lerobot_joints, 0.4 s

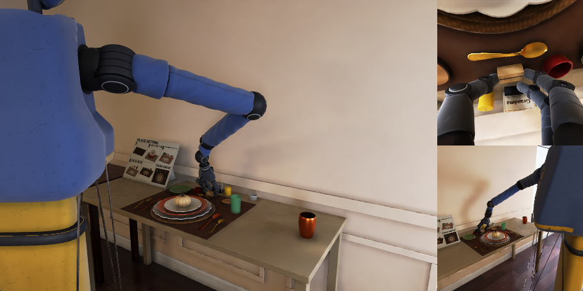R joints 61 64 -95 96 -42 -35 67, 751 -555 32, 39 -19 -90, 70 70 15, 39, tips 0 -32 176, 15 34 178, -15 26 177. Torso joints 868. Base. Camera -981 -546 676, 98 -3 -21, -3 -100 0
{"j1.pos": 61.5, "j2.pos": 63.9, "j3.pos": -95.2, "j4.pos": 95.5, "j5.pos": -42.0, "j6.pos": -35.4, "j7.pos": 67.2, "grip.pos": 26, "thumb_x.pos": 0.0, "thumb_y.pos": -32.1, "thumb_z.pos": 176.2, "index_x.pos": 15.2, "index_y.pos": 34.1, "index_z.pos": 178.2, "middle_x.pos": -15.2, "middle_y.pos": 25.7, "middle_z.pos": 176.9, "t1.pos": 867.9, "forward.pos": 0.0, "left.pos": 0.0, "turn_left.pos": 0.0}

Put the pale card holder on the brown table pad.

{"j1.pos": 61.6, "j2.pos": 64.0, "j3.pos": -95.0, "j4.pos": 95.7, "j5.pos": -42.4, "j6.pos": -35.5, "j7.pos": 67.4, "grip.pos": 31, "thumb_x.pos": 0.0, "thumb_y.pos": -36.2, "thumb_z.pos": 176.3, "index_x.pos": 15.2, "index_y.pos": 38.1, "index_z.pos": 178.4, "middle_x.pos": -15.2, "middle_y.pos": 29.8, "middle_z.pos": 176.9, "t1.pos": 868.0, "forward.pos": 0.1, "left.pos": 0.0, "turn_left.pos": 0.0}
